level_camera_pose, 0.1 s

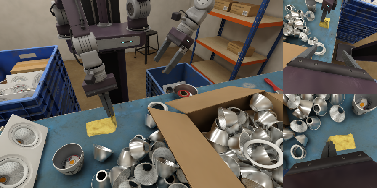R -127 426 418, 19 96 -20, -94 12 -32, 2. L 83 300 573, -53 84 -16, -29 0 96, 100. Camera 512, -1 63 78, 100 1 0
R468607355519596480406512468002 L521575393447584484471500596100

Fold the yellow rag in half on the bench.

R458608351526595484408519466004
